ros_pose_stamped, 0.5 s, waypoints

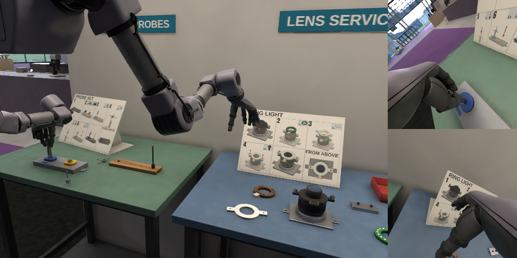R 585 -428 1120, 7 2 -100, 91 -41 5, 96, tips 15 -12 123, 26 105 124, 5 106 125, -16 106 122, -40 102 103. L 391 411 982, 1 -1 -100, -19 -98 1, 16, tips 15 -32 125, 22 -61 126, 5 -64 126, -11 -40 66, -27 -38 59. Base. Camera -449 -623 1399, 90 34 -28, 36 -93 2
right_pose: {position: {x: 0.5848, y: -0.4282, z: 1.1203}, orientation: {x: 0.840, y: 0.542, z: 0.036, w: 0.008}}
right_gripper: {position: 0.0960}
right_thumb: {thumb_x: 0.0150, thumb_y: -0.0120, thumb_z: 0.1231}
right_index: {index_x: 0.0259, index_y: 0.1054, index_z: 0.1244}
right_middle: {middle_x: 0.0050, middle_y: 0.1063, middle_z: 0.1253}
right_ring: {ring_x: -0.0161, ring_y: 0.1062, ring_z: 0.1217}
right_little: {little_x: -0.0397, little_y: 0.1020, little_z: 0.1032}
left_pose: {position: {x: 0.3913, y: 0.4105, z: 0.9820}, orientation: {x: 0.995, y: -0.095, z: 0.005, w: 0.004}}
left_gripper: {position: 0.0157}
left_thumb: {thumb_x: 0.0154, thumb_y: -0.0315, thumb_z: 0.1246}
left_index: {index_x: 0.0217, index_y: -0.0609, index_z: 0.1257}
left_middle: {middle_x: 0.0050, middle_y: -0.0636, middle_z: 0.1257}
left_ring: {ring_x: -0.0113, ring_y: -0.0399, ring_z: 0.0659}
left_little: {little_x: -0.0271, little_y: -0.0379, little_z: 0.0594}
base: {forward: 0.0000, left: 0.0000, turn_left: 0.000}

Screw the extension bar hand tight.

right_pose: {position: {x: 0.5845, y: -0.4277, z: 1.1200}, orientation: {x: 0.840, y: 0.542, z: 0.036, w: 0.007}}
left_pose: {position: {x: 0.3917, y: 0.4109, z: 0.9826}, orientation: {x: 1.000, y: -0.001, z: 0.000, w: 0.001}}
left_gripper: {position: 0.0000}
left_thumb: {thumb_x: 0.0159, thumb_y: -0.0437, thumb_z: 0.1211}
left_index: {index_x: 0.0214, index_y: -0.0522, index_z: 0.1233}
left_middle: {middle_x: 0.0050, middle_y: -0.0559, middle_z: 0.1235}
left_ring: {ring_x: -0.0113, ring_y: -0.0399, ring_z: 0.0639}
left_little: {little_x: -0.0271, little_y: -0.0379, little_z: 0.0574}
base: {forward: -0.0001, left: -0.0002, turn_left: 0.000}
